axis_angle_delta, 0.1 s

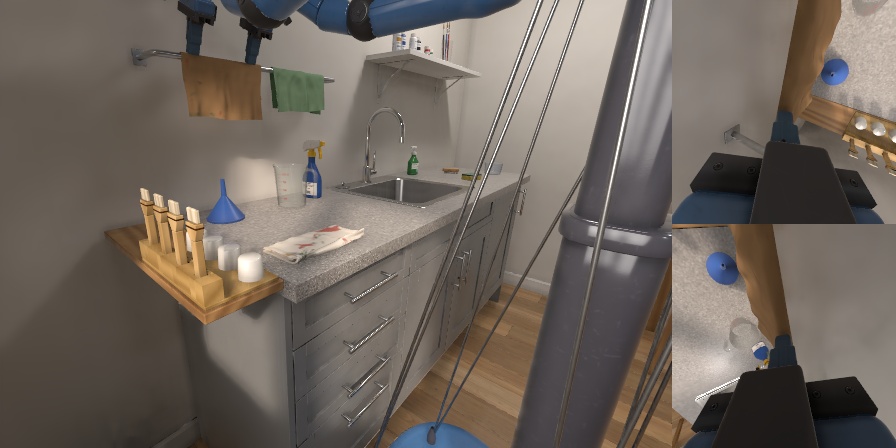R 799 -32 1380, 44 1 -90, 90 1 44, 0. L 799 144 1381, 43 0 -90, -90 -1 -43, 0. Base. Camera -110 573 1199, 64 -70 -31, -74 -68 1

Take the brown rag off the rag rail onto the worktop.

right position: 0.0 0.0 0.0; rotation: -0.07 -0.99 0.11 0.1; gripper: 3.6
left position: 0.0 0.0 0.0; rotation: 0.78 -0.32 0.53 0.1; gripper: 3.6
base: 0.0 0.0 0.0
